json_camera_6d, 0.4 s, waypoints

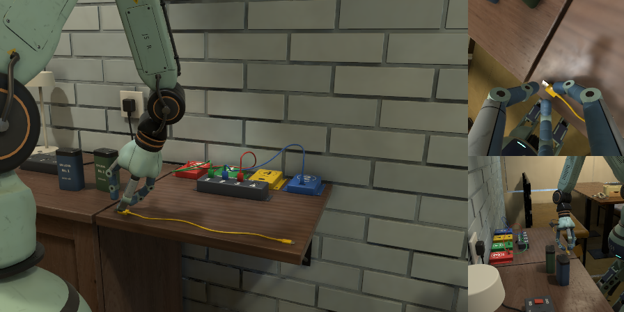R -244 96 888, -45 81 38, 82 54 -18, 25, tips 0 -20 147, 18 10 146, -18 10 147. Base. Camera 1159, 1 -97 -26
{"arm": {"position": [-0.244, 0.096, 0.888], "rotation": [0.352, -0.235, 0.906, 0.823, 0.540, -0.179], "gripper": 0.025, "thumb": [0.000, -0.020, 0.147], "index": [0.018, 0.010, 0.146], "middle": [-0.018, 0.010, 0.147]}, "base": [0.000, 0.000, 0.000]}

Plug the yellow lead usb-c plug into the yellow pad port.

{"arm": {"position": [-0.246, 0.107, 0.892], "rotation": [0.352, -0.241, 0.904, 0.820, 0.545, -0.174], "gripper": 0.025, "thumb": [0.000, -0.020, 0.147], "index": [0.017, 0.010, 0.146], "middle": [-0.017, 0.010, 0.147]}, "base": [0.000, 0.000, 0.000]}
